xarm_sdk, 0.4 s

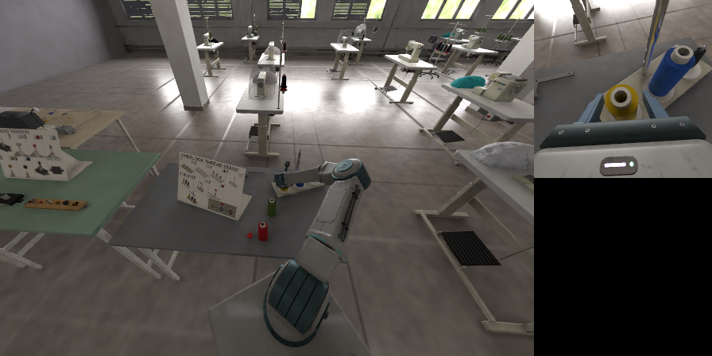R 641 -344 100, 56 -47 -68, -65 -76 0, 69. Base. Head -27 44. Camera -3 112 867, 64 -33 -70, -46 -89 0
arm.set_servo_cartesian([641.3, -343.8, 100.0, -179.6, -47.2, -40.8])
arm.set_gripper_position(536)
base.move(0.0, 0.0, 0.0)
head.move(-27.1, 44.1)

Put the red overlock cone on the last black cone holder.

arm.set_servo_cartesian([636.4, -340.0, 110.0, -179.6, -47.2, -40.8])
arm.set_gripper_position(568)
base.move(-0.1, 0.0, 0.0)
head.move(-27.0, 44.1)
